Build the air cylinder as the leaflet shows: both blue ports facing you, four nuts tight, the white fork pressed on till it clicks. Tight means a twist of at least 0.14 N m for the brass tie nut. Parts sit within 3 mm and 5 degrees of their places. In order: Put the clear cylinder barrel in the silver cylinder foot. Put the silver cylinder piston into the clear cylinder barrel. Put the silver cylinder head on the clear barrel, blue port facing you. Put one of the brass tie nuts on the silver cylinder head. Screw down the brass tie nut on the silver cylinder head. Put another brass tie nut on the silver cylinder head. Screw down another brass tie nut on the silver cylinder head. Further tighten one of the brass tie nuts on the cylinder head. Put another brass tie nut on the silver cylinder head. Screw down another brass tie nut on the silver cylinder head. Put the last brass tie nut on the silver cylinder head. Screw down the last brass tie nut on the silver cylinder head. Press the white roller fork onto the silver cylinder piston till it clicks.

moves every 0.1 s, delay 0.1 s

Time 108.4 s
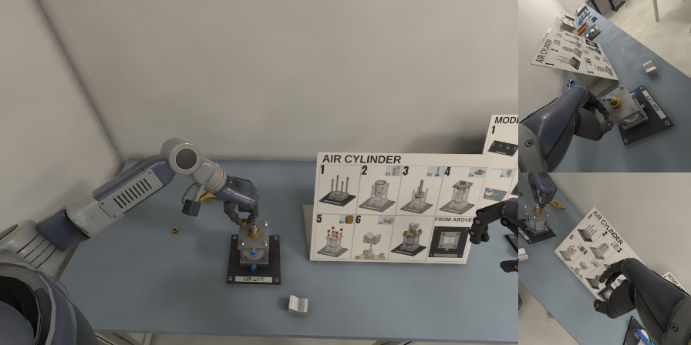C545 R593595301500600500475500597034t515522625i523571625m506571625r490541566l479539560e621591218 L489635342500600500400500502000t517464624i517442624m506456564r490459557l478459552e402598299 E515545

L500499499500505500500r499498499
hold
Lt501474488i505524489
Lt501483494i503515494
Lt500497499i500503499r500501500
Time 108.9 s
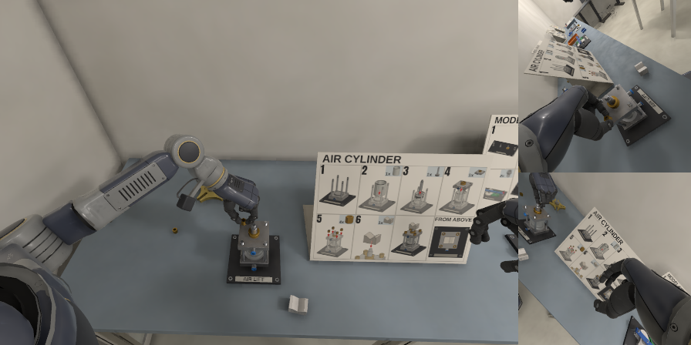C545 R593595300500600500475500597034t515522625i523571625m506571625r490541566l479539560e621591218 L489635342500600500401500511000t517464624i516442624m506455563r490457556l478458551e404597302 E515545

L500499499500492500500t500501500i500499500
L500500499500474500500t500502500i499498500
L499500499500460500500t500502500i500497500e488506481
L499499499500455500500
L500499499500454500500
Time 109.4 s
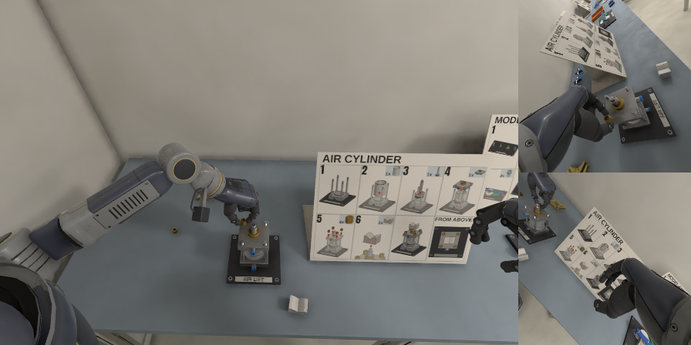C545 R593595300500600500475500597034t515522625i523571625m506571625r490541566l479539560e621591218 L489635342500600500405500469006t517467624i516439624m506455563r490458556l478458551e400599296 E515545

L500499499500454500500
L500499499500453500500
L500500499500453500500t500502500m500500502r500500502l500501501
L500500499500453500500t499503500i499499500m500503504r500501504l501503503
L499500500500453500500i499498501m500501507r501503505l500501504
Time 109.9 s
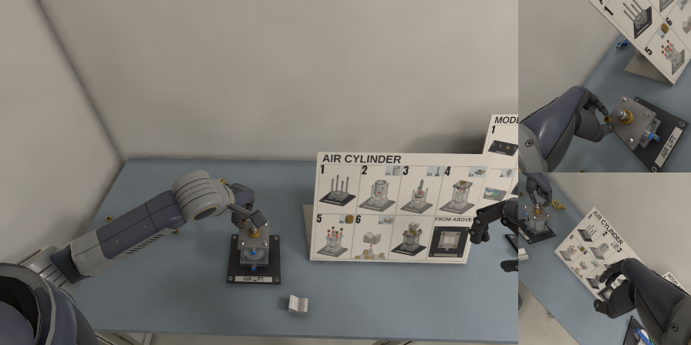C545 R593595301500600500475500597034t515522625i523571625m506571625r490541566l479539560e621591219 L489635343500600500463500407007t517469624i516438624m506455563r490458557l478459551e406609294 E515545

L499500499500453501500t499502500m500500504r500501506l501501503
L499501499500453501500t499501500m500500503l501501506e547508523
L499500498500460501500i500499500m500499504r500499503
L499500498500478501500m500499504r500500502e522499512
Lm500499504r500500502
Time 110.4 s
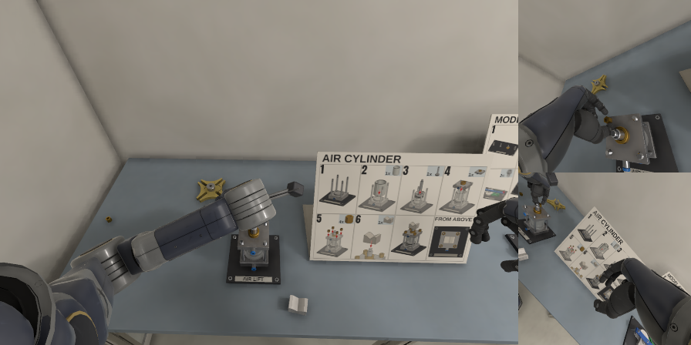C545 R593595300500600500475500597034t515522625i523571625m506571625r490541566l479539560e620591218 L489634342501600501540500408010t515471624i515435625m506457570r490459564l479461559e428616302 E515545

hold
Lm500500502
Lr500500501
Lt500498500i500502500
Lt500496500i500505500
hold
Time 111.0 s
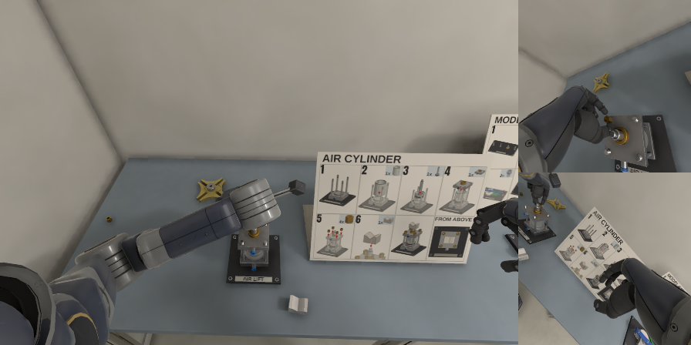C545 R593595300500600500475500597034t515522625i523571625m506571625r490541566l479539560e621591218 L489635342500600501542500409011t515471624i515435625m507456574r490459566l479461559e430615304 E515545

L499500499500501500500t500497500i501505500
L499500499500503500500t500497500i501504500
L499500499500513500500t500499500i500501500
L499500499500525500500t501491497i502510496m500500499r500500499l500500499
L498499499500537500500t502480493i504521491m500500497r500500497l500500498e463492485
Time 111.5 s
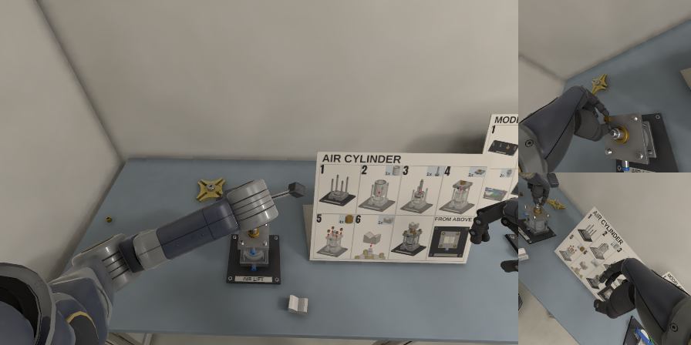C545 R593595300500600500475500597034t515522625i523571625m506571625r490541566l479539560e620591218 L489635342500600500534500406004t515467624i516440626m507456574r490459566l479461559e427615303 E515545

L498499499500547500500t503474489i505526487l501500497
L498499499500552500500t502474488i503526487m500500497r500500497e453482479
L498499500500553500500i501522489m500500497r500500497l501499497
L496499501500551500500t502477490m500500497
L494499502500549500500t500479491i503520490m500500497r500500497l500500498
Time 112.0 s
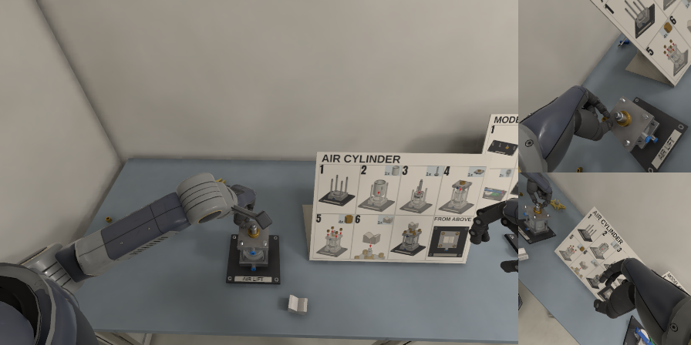C545 R593595300500600500475500597034t515522625i523571625m506571625r490541566l479539560e620591219 L490635342499600499450499413000t517462622i517446624m507456570r490460562l479461556e405607294 E515545

L494499503500548499500t500481492i504519491m500500497r500500497l500500498
L494499505500547499500m500500497l500500498
L495499506501544499500t497490496i502513494m500500497r500499497l500499498
L495499505501539499500t496493497i502512495m500500497l500499498
L495499505501526500500t495497499i502510496
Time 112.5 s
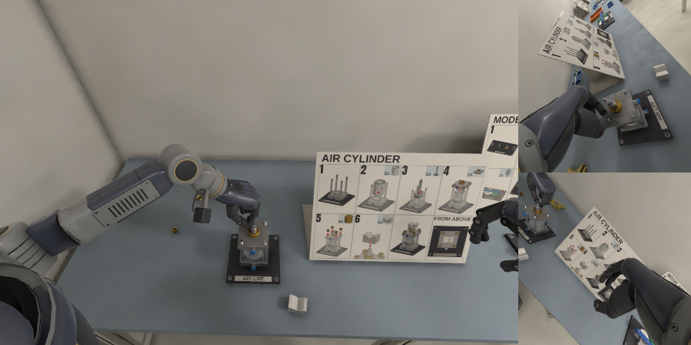C545 R593595301500600500475500597034t515522625i523571625m506571625r490541566l479539560e620591219 L490635342500600500401500485000t522453620i517449623m507456566r490459558l479460553e400596299 E515545

L496499504500511500500t494499500i501509497m500499498r499499499l500499499
Lt494502501i501507498
Lt493503502i500505498r500499499l500499499
Lt493506503i500503499
Lt493507503i500501500m500500501r500499500l500500501
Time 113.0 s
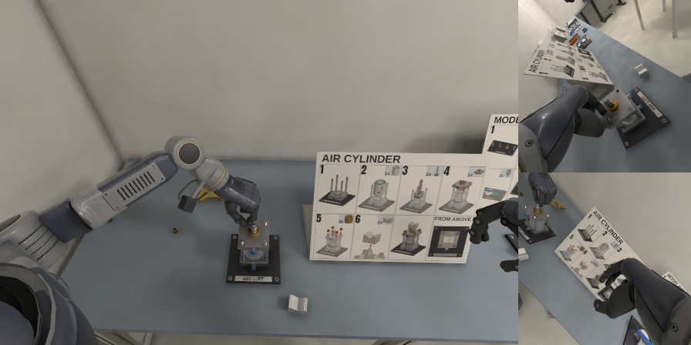C545 R593595301500600500475500597034t515522625i523571625m506571625r490541566l479539560e620591219 L490635342501600499400501509000t522453620i517448624m507455563r490458556l478459551e402595303 E515545

Lt493513503i499495501m500499504r500501502l501502502
Lt493518503i499488501m500501509r500502506l501502505
Lt493519504i499487501m500502509l501502507
Lt491520503
Lt491513501m499501504r500500502
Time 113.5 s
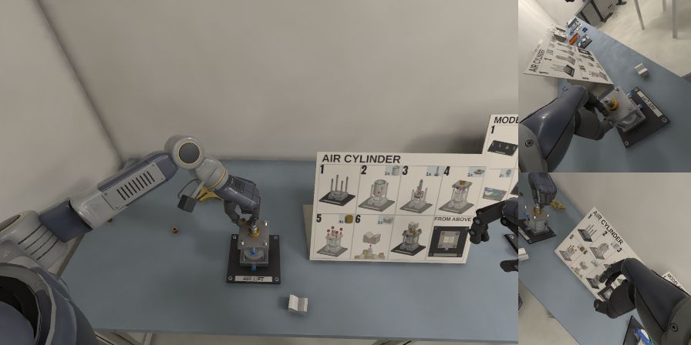C545 R593595301500600500475500597034t515522625i523571625m506571625r490541566l479539560e621591219 L489635342500600500400500509004t520466623i516438625m507456571r490460561l479461555e402595303 E515545

Lt498503500r500500502l500500502
L500499498t501498500r500500502
Lr500500502
Lr500500502
hold
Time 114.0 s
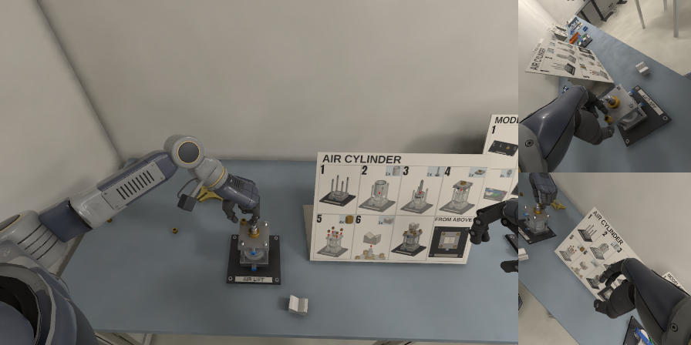C545 R593595300500600500475500597034t515522625i523571625m506571625r490541566l479539560e621591218 L489635342500600500400500509014t515474624i516434626m506457574r490460564l479461560e402595302 E515545

hold
Li499501500
L499500499500496500500t500495499i500506499m500500499l500500499
L499500499500480500500t500498500i499502500m500499500l501500500e491501490
L499500499500462501500t501494499i501506499m500500499l500500499
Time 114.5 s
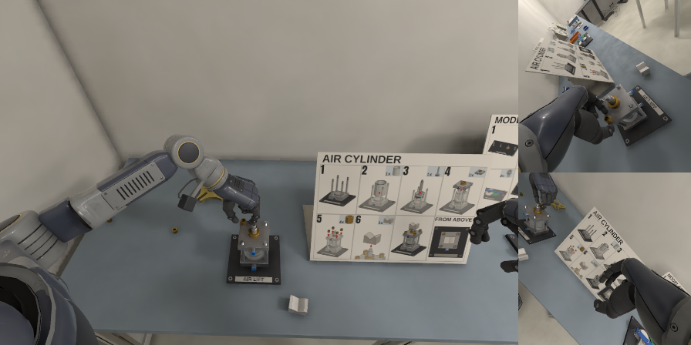C545 R593595300500600500475500597034t515522625i523571625m506571625r490541566l479539560e621591218 L489635342500600500400500506012t515472624i515435626m506457574r490460565l479461559e402595302 E515545

L499499498501454500500t500501500i500498500m500500501l500500501
L500499498501454499500
L501499499500453499500
L500499500500452500500
L500499500500451500500
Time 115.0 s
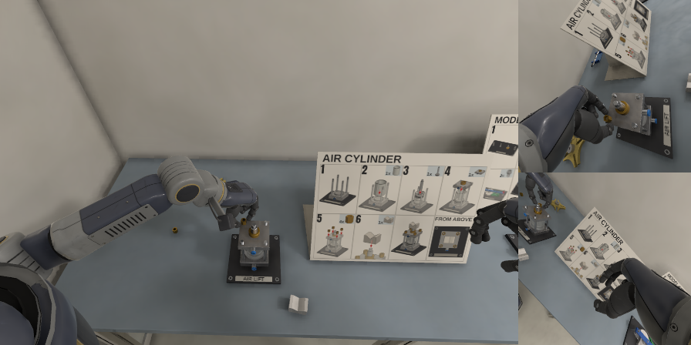C545 R593594301500600500475500597034t515522625i523571625m506571625r490541566l479539560e621591219 L489635342500600500432500426010t515471624i516436625m506457575r490460566l479461560e402603294 E515545

L500499500500450500500
L500500499500450501500
L499500499500452501500e546514522
L499500499500463501500
L499500498500476501500
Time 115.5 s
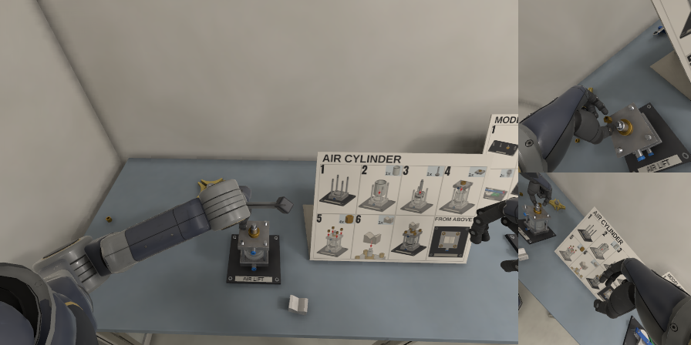C545 R593595301500600500475500597034t515522625i523571625m506571625r490541566l479539560e621591219 L489635343501600500508500400010t515471624i516435625m506457575r490460566l479461560e419612301 E515545

L499501498500483501500
L499501499500484501500e515498510
R499499499 L500500499499484500500e503471529
L500500499499485500500e496451540
L498500500500490500500t501500501e498463527
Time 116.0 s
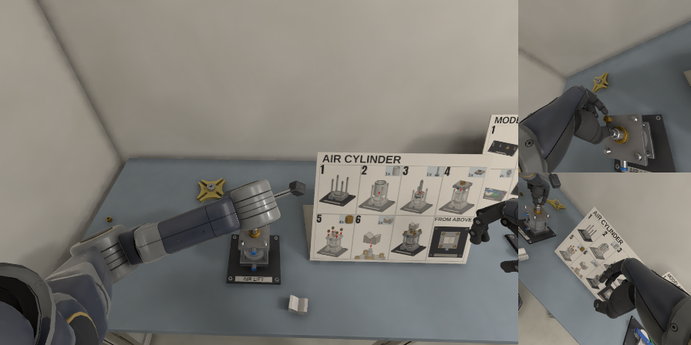C545 R593595300500600500475500597034t515522625i523571625m506571625r490541566l479539560e621591219 L489635342501600500544500410010t514471624i516435625m506457575r490460566l479461560e427609309 E515545

Lt502501501
L500499498
hold
Lt501497500i500502500
Lt501495500i500504500
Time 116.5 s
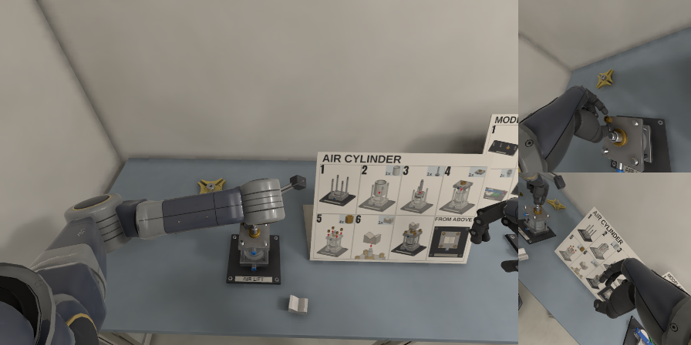C545 R593595300500600500475500597034t515522625i523571625m506571625r490541566l479539560e621591218 L489635342500600500552500415009t515470624i516435625m506457575r490460566l479461560e426599316 E515545

hold
L499500499500501501500t500496500i500504500
L499500499500504501500t500498499i500502499m500500499
L499500500500514500500t501488496i502511496m500500498r500500499l500500498
L498500500500525500500t503478491i504521491m500500497r500500497l501500497e472488494
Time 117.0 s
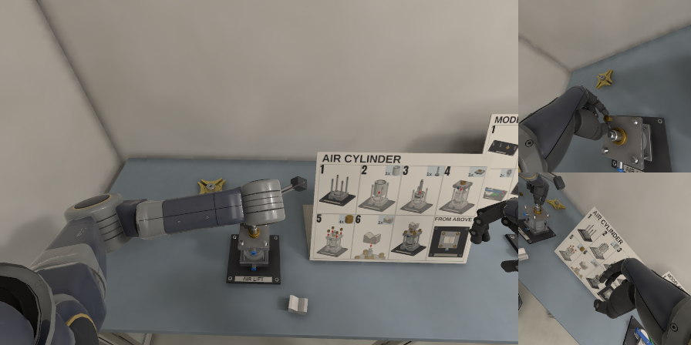C545 R593595300500600500475500597034t515522625i523571625m506571625r490541566l479539560e621591218 L489635342500600500550500413003t515466624i516440625m506457575r490460566l479461560e426599316 E515545

L498499500500538500500t504470486i506528486m500500497
L498499500500548500500t504468484i505529485m500500497r500500497l501499497e449477480
L499499500500552499500m500500497r500500497
L499499500500553499500m500500497l501500498e454470474
L499499500500549499500t503470486i505527487m500500497r500500497l500500498
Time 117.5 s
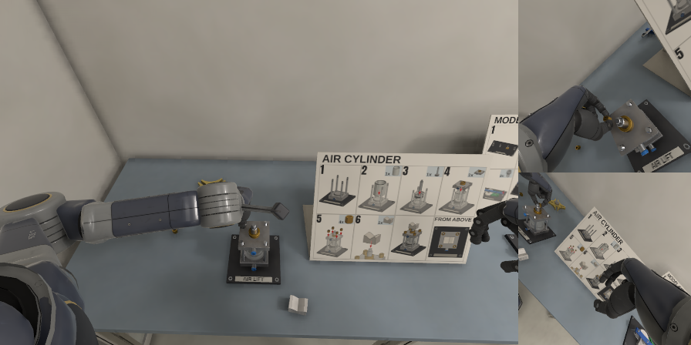C545 R593595300500600500475500597034t515522625i523571625m506571625r490541566l479539560e621591219 L489636342499600499479499402000t516464624i516442624m506456570r490460562l479460556e405590308 E515545

L499499499500544499500t503472487i505525488m500500497l500500498e477462490
L499500500500540499500t502475489i504523489m500500497r500500497l500500498e487457499
L499499500500537499500t503477490i504522490m500500497l500499498
L499499500500534499500t502478491i503520491m500500497r499499498
L500500501500533500500t502479492i503519492
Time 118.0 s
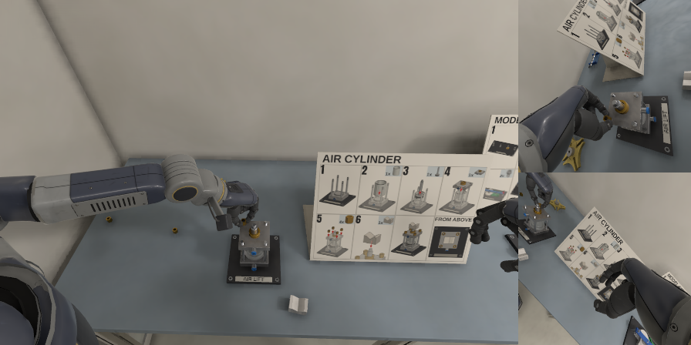C545 R593595301500600500475500597034t515522625i523571625m506571625r490541566l479539560e621591219 L489635342499600500414499449000t515464623i517442624m506456566r491460558l479460553e394570304 E515545

L500499501500534500500t502480492m500499498l500499499
L500499500500529499500r500499499
L500499499500515498500l500499499
Lr500498499
L501499499500501500500
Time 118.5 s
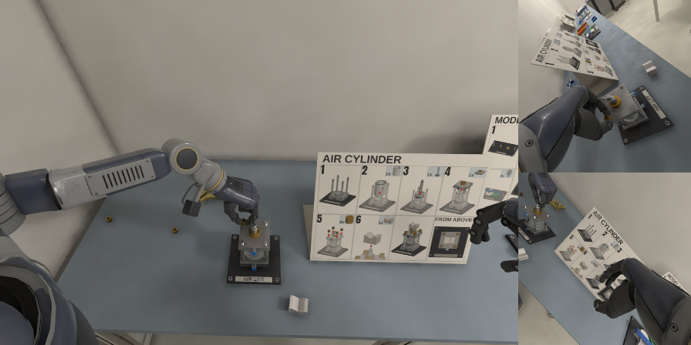C545 R593595300500600500475500597034t515522625i523571625m506571625r490541566l479539560e621591218 L489635342500600500400500497000t516464624i519442625m506455563r490459556l478458551e396574305 E515545

Lt502479491
hold
Lt501488496i500511496
L500499499500499500500t500499500i500501500
L500499499500492500500t500501500i500499500
L500500500500479500500t500502500i500497500
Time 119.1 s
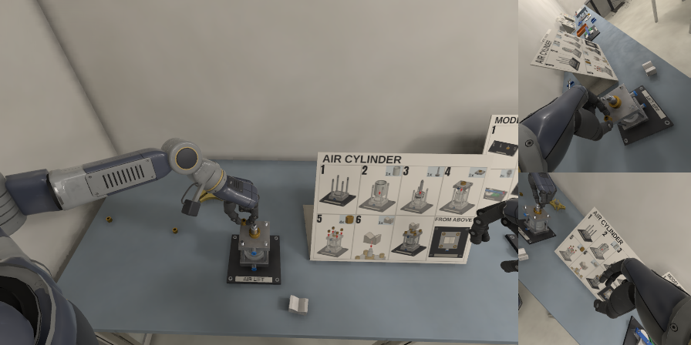C545 R593595300500600500475500597034t515522625i523571625m506571625r490541566l479539560e621591218 L489635342500600500400500496003t516466624i519441625m506455563r490457556l478458551e397574306 E515545

L499500499500469501500t500502500i500496500
L499500498500466500500e496488497
L500499498500466499500t500501499i500499500
L501499499500467499500t500503500i499500500m500501504r500501502l500501501
L500500499500464500500i498499500m500500506r500501504l500501503
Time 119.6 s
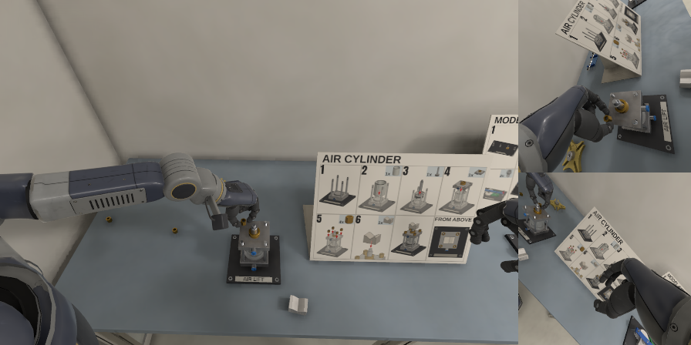C545 R593595300500600500475500597034t515522625i523571625m506571625r490541566l479539560e621591218 L489635342500600500418500442007t516468624i519438625m506455563r490457556l478458551e394569304 E515545

L500500500500458500500i497498501m500500506r500503505l500501503
L500499501501453500500m500500506r500501506l501502506
L500498500501450500500m500500502e537530524
L499499500500448500500m500500502r500499504l500500503
L499500500500448501500m500500502r500500502l500500502e553525526
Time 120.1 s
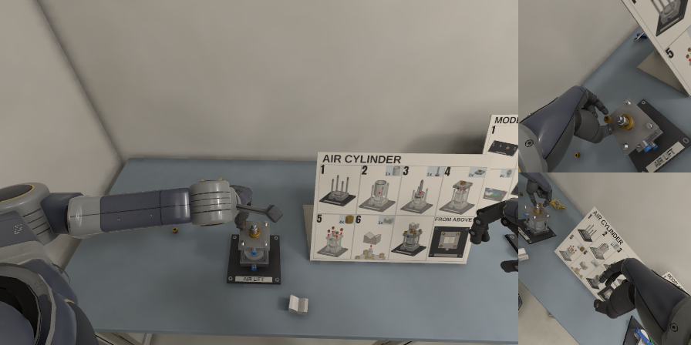C545 R593595301500600500475500597034t515522625i523571625m506571625r490541566l479539560e621591218 L489635343501600500498500400010t515470624i516435626m506456571r490459564l479461558e409588312 E515545

L499500498500454501500m500501503r500500502
L499500497500474501500m500500502
Lm500500502
L498500499t499501500m500500501
hold
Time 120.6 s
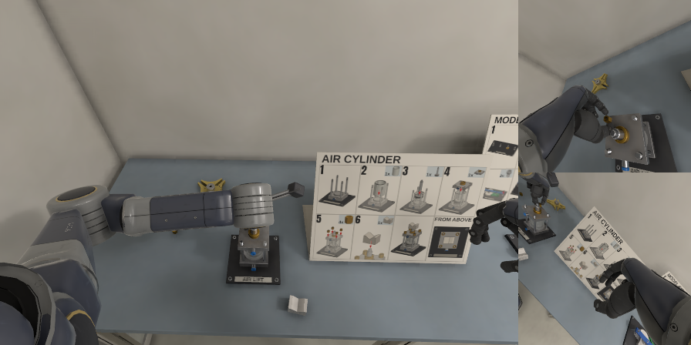C545 R593595300500600500475500597034t515522625i523571625m506571625r490541566l479539560e620591218 L489635342500600501539500408010t515471624i516436626m506456574r490459566l478461559e421594317 E515545

Lt500496500i500507499
hold
hold
L499500499500501500500t500496500i500499500
L499500499500506500500t500496499i501505499
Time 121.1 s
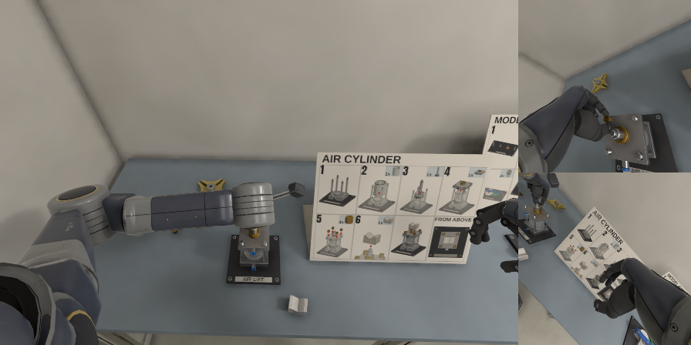C545 R593595300500600500475500597034t515522625i523571625m506571625r490541566l479539560e620591218 L489635342500600500539500408004t515467624i516441625m506457574r490459566l478461559e422594317 E515545

L499499499500517500500t501485495i503516494m500500497r500500498l501500498e482488497
L499499500500530500500t503476490i505527488r500500497
L499500499500542500500m500500497l501499497
L499499499500549500500i504523490m500500497r500500497e454475476
L499499499500551500500t502479492i504521491m500500497r500500497l501500498
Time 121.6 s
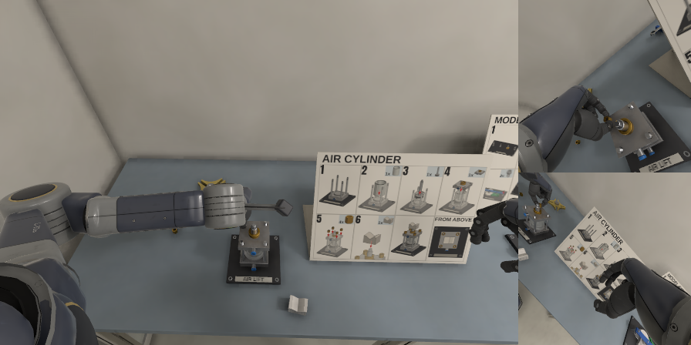C545 R593595300500600500475500597034t515522625i523571625m506571625r490541566l479539560e621591218 L489635342499600500488500401000t516465624i516443625m506456571r490459563l479460556e409588312 E515545

L499500499499550500500t502480492i504520491m500500497l500500498e466465480
L499500499499543499500t501482493i503518492m500500497r500500497l500500498e479462489
L499500499500535499500t501485495i503516494m500500497l500500498e489461497
L499500499500532499500t501487495i503515494m500500497r500499497l500499498
L498500500500531499500i503514495m500500497l500499498
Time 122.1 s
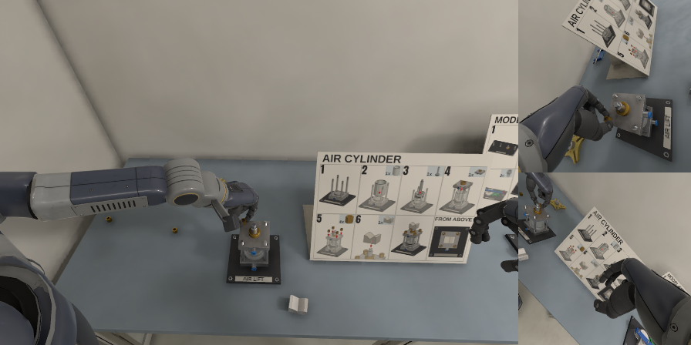C545 R593595301500600500475500597034t515522625i523571625m506571625r490541566l479539560e621591218 L489635342499600500420499441001t516465624i516443625m507456567r490459559l479460553e395568305 E515545

L498500500500531500500t500487496i502514495m500500497r500499498
L499500500500531500500t501486495i502515494m500499498l500499499e504526501
L500500500499533500500t500485495i502517493m500499498r499499499l500499499e507543501
L499500500499534499500i502516494
L499500499499524499500r499499499
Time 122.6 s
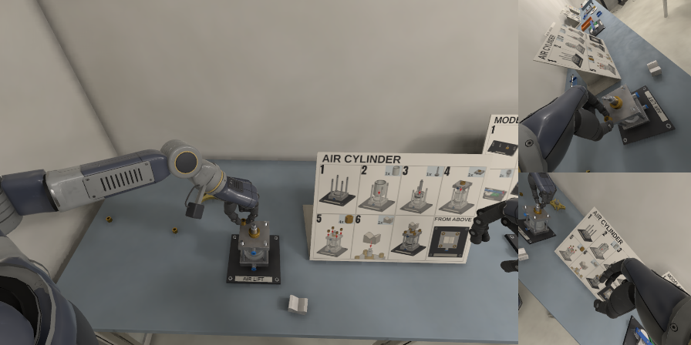C545 R593595301500600500475500597034t515522625i523571625m506571625r490541566l479539560e621591219 L489635343500600501400500496002t516465624i516443625m507455563r490458557l478458551e396573306 E515545

L499499499499510500500i503516494r500499499
hold
Lt500486495i503515494
L499500500500500500500t500488496i502514495
Lt500494498i500506498
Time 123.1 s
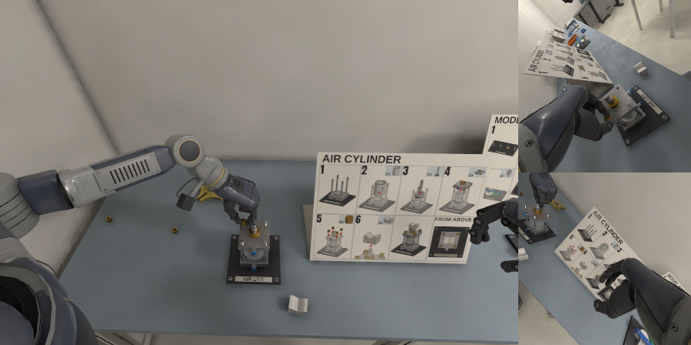C545 R593595300500600500475500597034t515522625i523571625m506571625r490541566l479539560e621591218 L489635342500600500401500511002t516465624i517442625m507455563r490457556l478458551e398577307 E515545

L499500499500499500500t500501500i499500500
L499500500500487501500t500502500i500498500
L499500500500470501500t500503500i500497500e489485492
L499499499500463500500t500504500i500496500
L500499498501464499500e491487493
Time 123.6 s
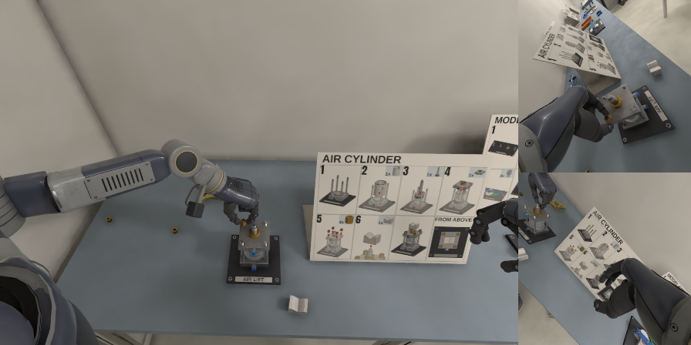C545 R593595300500600500475500597034t515522625i523571625m506571625r490541566l479539560e621591218 L489636343499600500402499482006t516468624i516439626m507455563r490457556l478458551e396575305 E515545

L500500498500466499500t500501500
L500500498500466500500t500501500i500498500m500500502r500501502l500501501
L500499499500465500500m500501507r500502506l501502505
L500499500500463500500i499499500m500501505r500501504l500502504
L500499500500458500500t499501501m500501508r500501503l501502504
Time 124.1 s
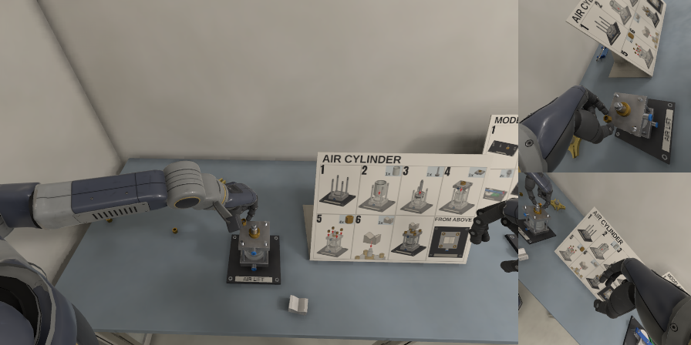C545 R593595301500600500475500597034t515522625i523571625m506571625r490541566l479539560e621591218 L489636342500600499433499426010t516470624i516436626m507456567r490459560l478460554e394574303 E515545

L500499500501454500500r500502504l500501504
L499499500501453500500m499500505
L499500499500453501500e545524525
L499500499500452501500r500500502l501500502
L499500499500457501500m500500501e547518518
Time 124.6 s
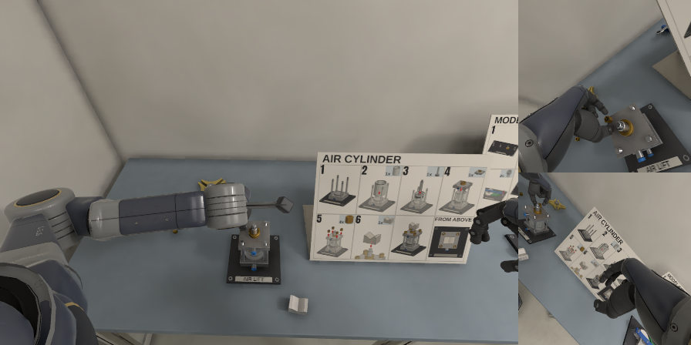C545 R593595301500600500475500597034t515522625i523571625m506571625r490541566l479539560e621591218 L489635343501600500511500401011t515471625i515435626m506457573r490461564l478461559e410591312 E515545

L499501498499474501500r500499501
Lr500499501
hold
hold
Lt500493500i501506500
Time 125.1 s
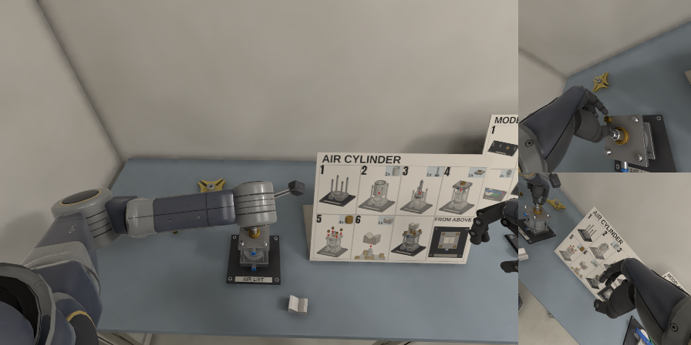C545 R593595300500600500475500597034t515522625i523571625m506571625r490541566l479539560e621591218 L489635342500600500542500409010t515471625i515435626m506457574r490460566l479461560e423596316 E515545

hold
L500499499500502500500t500496500i500504500
L499499499500505500500t501491497i501509497m500500499r500500499l500500499
L499500499500515500500t500497499i500502499m500500501r499500500
L499500499500527500500i500502500r499500500e472487492
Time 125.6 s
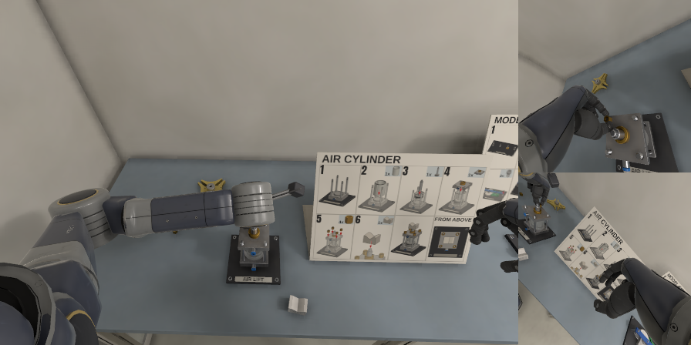C545 R593595300500600500475500597034t515522625i523571625m506571625r490541566l479539560e620591218 L489635342500600500536500407002t515466625i516441625m506457574r490460566l479461560e422595316 E515545

L499499500500539500500t500496499i500504499m500500501r500500501
L499499500500548500500t501491497i502509497m500500497r501500498l500499499e451475478
L498500499500552499500t501486495i502513495r501500497l501500497
L499500498500552499500t501488496i502510496m500500497e461466477
L499499499500546499500t501488496i502511496m500500497r500500497l501499497
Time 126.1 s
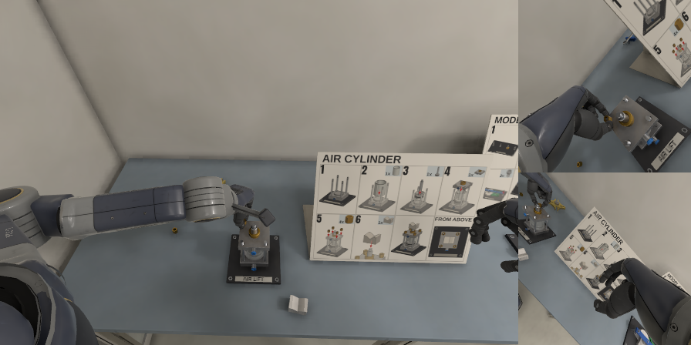C545 R593595300500600500475500597034t515522625i523571625m506571625r490541566l479539560e621591218 L489635342499600499457499410001t516465624i516442625m506456572r490460564l479461557e401585307 E515545

L499499499500539499500t501486496i503515495m500500497r500500497l501500498e487459496
L499500499500535499500t501483494i503518493m500500497l500500498
L499500500500533499500m500500497r500500497l500500498
L499499500500532500500t502485495i502516494m500500497l500500498
L499499500500532500500t502487496i502514495m500500497r500500497l500499498
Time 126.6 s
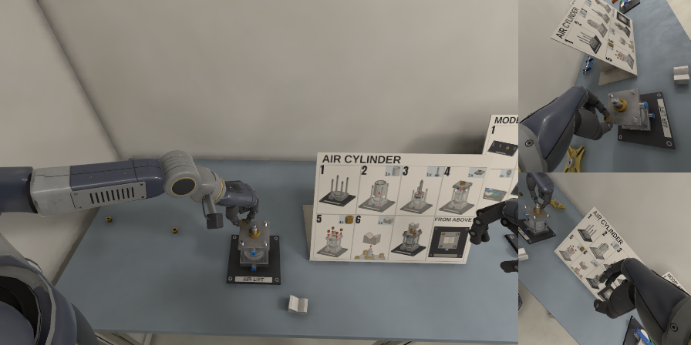C545 R593595300500600500475500597034t515522625i523571625m506571625r490541566l479539560e621591218 L489636342499600500408499460000t515464624i517442625m506456568r491460560l479460554e394566305 E515545

L500500500500533499500t501488496i501513495m500500497r499499498l500499498
L500499499499533499500i501512496m500500497
L500499499499522499500t500489496i501511496r499499499l500499499
L500499499500509500500t500490497m500499498r500499499l500499499
L500499499500502500500
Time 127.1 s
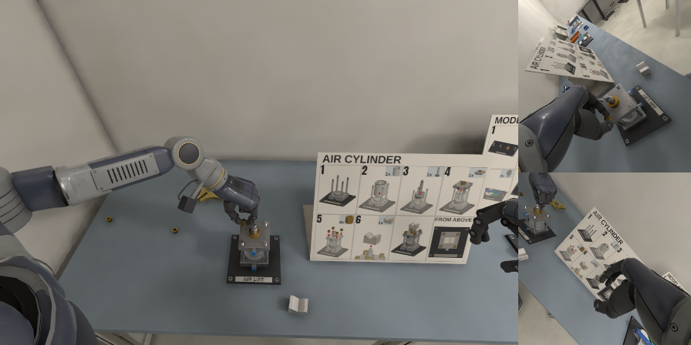C545 R593595300500600500475500597034t515522625i523571625m506571625r490541566l479539560e621591218 L489635342500600500400500509001t516465624i516442625m506456564r490459557l478459551e398574307 E515545

Lr500499499
Lt500491497i501509497
Lt500496499i500503499
L499500500500497500500t500501500i500499500r500501500
L499500500500484500500t500502500i500498500e494490496
L499500500500470501500t500503500i500497500e490473495
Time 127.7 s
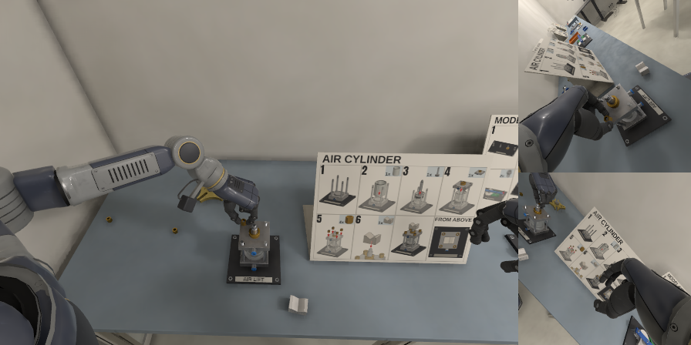C545 R593595300500600500475500597034t515522625i523571625m506571625r490541566l479539560e621591218 L489636342500600500400500507003t516466624i516441625m506455563r490458556l478458551e398574307 E515545

L499499499500466501500t500504500i499496500e494466498
L499499498500469500500i499496500e500463502
L500499498500472499500m500500501r500500501l500500501
L501499498500473499500m500502504r500501503l500501501
L500500498500471500500m500503505r500500505l501502505
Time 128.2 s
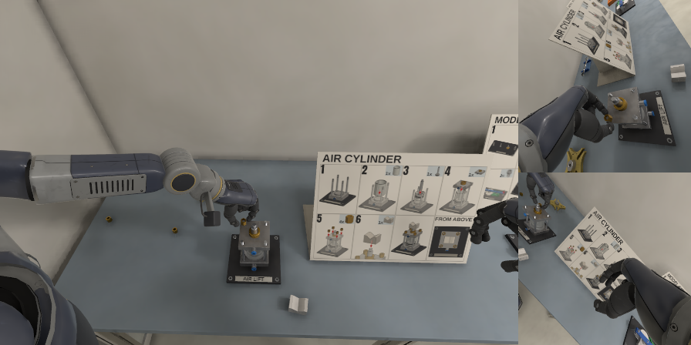C545 R593594300500600500475500597034t515522625i523571625m506571625r490541566l479539560e621591219 L489635343499600500411499454010t516470625i515436625m506455563r490459557l478458551e396558307 E515545

L500500499500468500500t499501500m500500505r500500504l500501504
L500499500501464499500m500500504r500500503l500501503
L499499500501459500500m500500503r500499504l500500502e517535513
L499499500500455500500m500500502
L500499500500453500500m500500502l501500502e539529525
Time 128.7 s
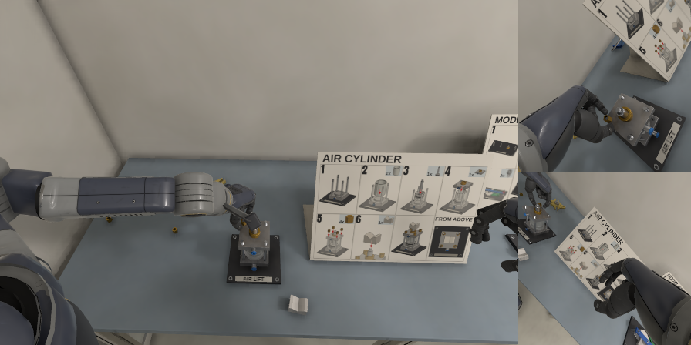C545 R593594300500600500475500597034t515522625i523571625m506571625r490541566l479539560e621591219 L489635342500600500456500410010t515471624i515435625m507457569r490460562l478460556e399570309 E515545

L500500500500452501500m500500502r500500502
L499500499500452501500m500500502l500500502e549522524
L499500498500458501500m500500502r500501501
L499500498500476501500
Lm499499502
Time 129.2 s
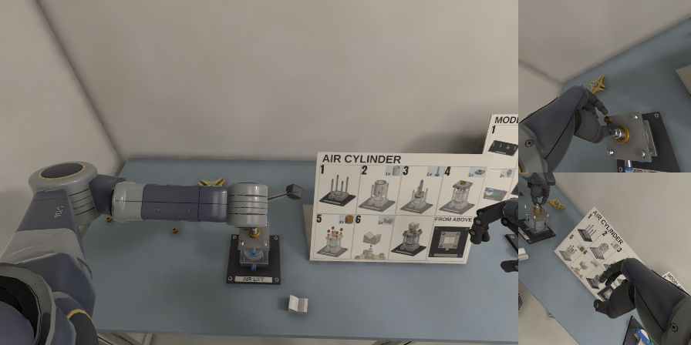C545 R593595300500600500475500597034t515522625i523571625m506571625r490541566l479539560e620591218 L489635342501600501539500408010t515471624i515435625m507458572r490459566l478460559e421584320 E515545

Ll501501501
hold
Lt501495500i501505500
hold
L499499499500501500500t500495500i500505500
